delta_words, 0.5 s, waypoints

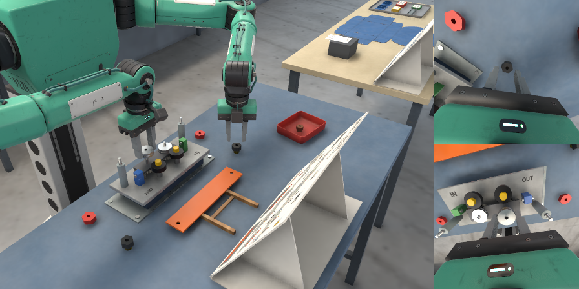R -193 593 826, 0 100 0, -58 0 -81, 39. L 54 656 977, 0 100 0, 100 0 -2, 36. Base. Camera 713, 0 57 82, 100 1 0

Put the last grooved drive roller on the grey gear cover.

R down 14 close 12 B500500500
